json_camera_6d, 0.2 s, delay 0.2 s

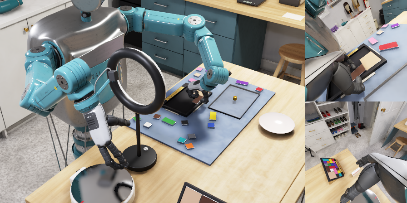R -72 108 1045, 57 43 70, -5 87 -49, 96, tips 15 -12 123, 21 106 124, 4 106 125. L 195 -3 1748, 10 74 67, 79 35 -50, 16, tips 17 -26 107, 17 -68 108, 6 -45 62. Base. Camera 1010, -1 -82 -57
{"right": {"position": [-0.072, 0.108, 1.045], "rotation": [0.819, -0.249, -0.517, -0.045, 0.870, -0.491], "gripper": 0.096, "thumb": [0.015, -0.012, 0.123], "index": [0.021, 0.106, 0.124], "middle": [0.004, 0.106, 0.125]}, "left": {"position": [0.195, -0.003, 1.748], "rotation": [0.603, -0.579, 0.549, 0.791, 0.348, -0.503], "gripper": 0.016, "thumb": [0.017, -0.026, 0.107], "index": [0.017, -0.068, 0.108], "middle": [0.006, -0.045, 0.062]}, "base": [0.000, 0.000, 0.000]}

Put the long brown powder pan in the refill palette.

{"right": {"position": [-0.071, 0.108, 1.045], "rotation": [0.819, -0.249, -0.516, -0.045, 0.870, -0.491], "gripper": 0.096, "thumb": [0.015, -0.012, 0.123], "index": [0.021, 0.106, 0.124], "middle": [0.004, 0.106, 0.125]}, "left": {"position": [0.195, -0.003, 1.749], "rotation": [0.603, -0.579, 0.549, 0.791, 0.348, -0.503], "gripper": 0.010, "thumb": [0.017, -0.031, 0.106], "index": [0.017, -0.067, 0.107], "middle": [0.006, -0.044, 0.074]}, "base": [0.000, 0.000, 0.000]}
